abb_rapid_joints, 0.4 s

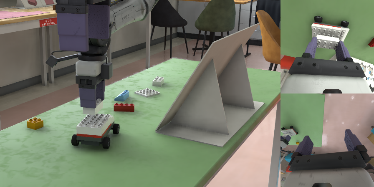R joints 27 61 -17 123 73 -114 41, 401 -382 1045, 0 0 -100, 0 -100 0, 94. L joints 60 20 -109 118 51 -80 -75, 280 23 815, 0 0 -100, 3 100 0, 57. Torso joints 393. Base. Camera 602 -986 1151, -19 94 -29, 98 20 2
T_ROB_R: MoveAbsJ [27.0,60.5,-17.5,123.0,73.5,-114.1,40.8], vmax, fine, tool0;
T_ROB_R: g_MoveTo 94.0;
T_ROB_L: MoveAbsJ [60.0,20.0,-108.9,118.4,51.0,-80.4,-74.9], vmax, fine, tool0;
T_ROB_L: g_MoveTo 56.6;
Set_torso [393.1];
Set_base [0.0,0.0,0.0];

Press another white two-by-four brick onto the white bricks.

T_ROB_R: MoveAbsJ [27.0,60.5,-17.4,123.0,73.5,-114.0,40.8], vmax, fine, tool0;
T_ROB_L: MoveAbsJ [57.7,16.5,-109.1,115.7,49.0,-80.8,-72.0], vmax, fine, tool0;
T_ROB_L: g_MoveTo 46.5;
Set_base [0.0,-0.2,0.0];
